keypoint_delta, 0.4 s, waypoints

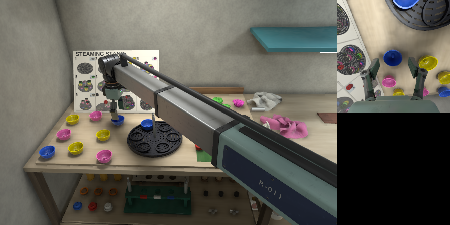R -239 584 901, 1 100 0, -15 0 -99, 73. Base. Camera 1456, -1 55 84, 100 3 0

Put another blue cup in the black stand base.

R493537504500501501498501501 B500500500
